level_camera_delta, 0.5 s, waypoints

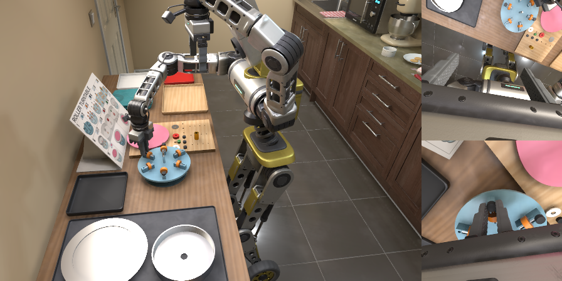R -279 837 1034, 0 100 0, 39 0 92, 15. L -38 373 895, 0 100 0, -27 0 96, 110. Base. Camera 921, 0 60 80, 100 0 0

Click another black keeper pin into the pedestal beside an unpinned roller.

R499498501500500500515 L500500500 B500500500
